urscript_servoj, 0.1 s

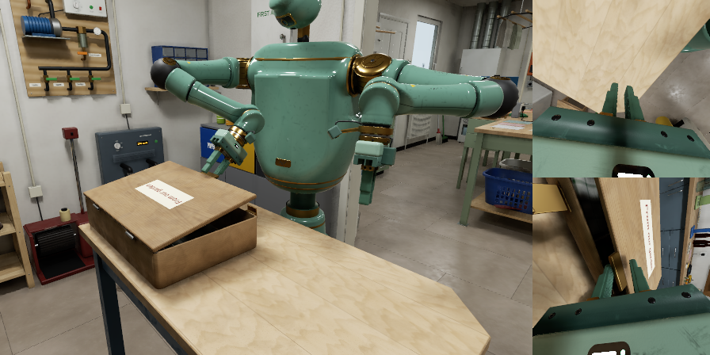R joints 97 14 -124 135 81 -127 95, 384 -99 155, 72 -15 -68, 66 -14 73, 30. L joints 57 78 -57 126 105 -102 -7, 385 360 182, 17 2 -98, -98 -10 -17, 13. Torso joints 389. Base. Camera 1068 577 438, -78 -55 -30, -58 82 1
servoj([1.7000, 0.2511, -2.1582, 2.3525, 1.4105, -2.2101, 1.6608]) # right
rq_move(186) # right
servoj([0.9935, 1.3685, -0.9996, 2.2069, 1.8390, -1.7768, -0.1150]) # left
rq_move(224) # left
set_torso([0.389])
set_base([0.000, 0.000, 0.0000])

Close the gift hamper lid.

servoj([1.6673, 0.2348, -2.1872, 2.3311, 1.3789, -2.2183, 1.6829]) # right
rq_move(187) # right
servoj([0.9931, 1.3685, -0.9996, 2.2071, 1.8381, -1.7760, -0.1151]) # left
set_base([0.000, 0.000, 0.0003])
